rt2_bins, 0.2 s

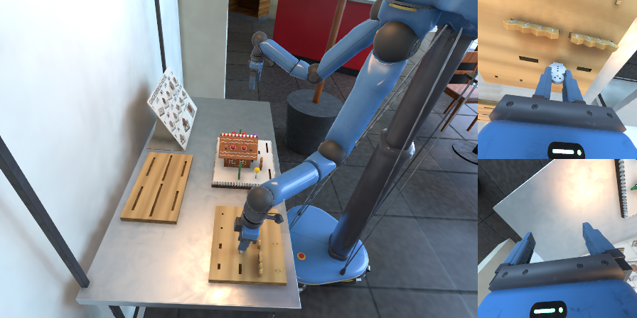R 584 -255 239, 0 0 -100, 0 100 0, 94. L 348 593 74, 13 4 -99, -32 95 0, 25. Base. Camera 243 1095 872, 21 -73 -65, -94 -33 7

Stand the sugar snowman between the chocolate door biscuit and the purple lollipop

0 128 128 128 128 128 128 0 128 127 138 128 128 128 254 128 128 128
